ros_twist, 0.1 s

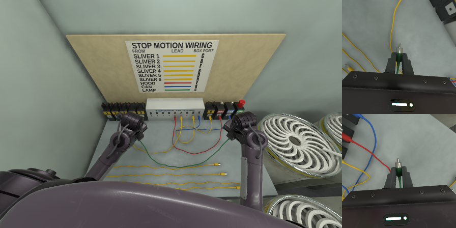R 469 -263 104, 18 -18 -97, -68 -73 0, 13. L 370 245 120, 14 22 -97, 85 -53 0, 13. Base. Head 10 52. Camera 128 14 680, 61 11 -79, 17 -98 0

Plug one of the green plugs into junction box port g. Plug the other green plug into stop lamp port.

right_twist: {linear: {x: 0.065, y: -0.057, z: -0.011}, angular: {x: -0.07, y: 0.01, z: 0.41}}
right_gripper: {position: 0.000}
left_twist: {linear: {x: 0.080, y: -0.121, z: 0.014}, angular: {x: -0.01, y: 0.01, z: -0.35}}
left_gripper: {position: 0.000}
cmd_vel: {linear: {x: 0.000, y: 0.000}, angular: {z: 0.00}}
head: {pan: 0.00, tilt: 0.00}
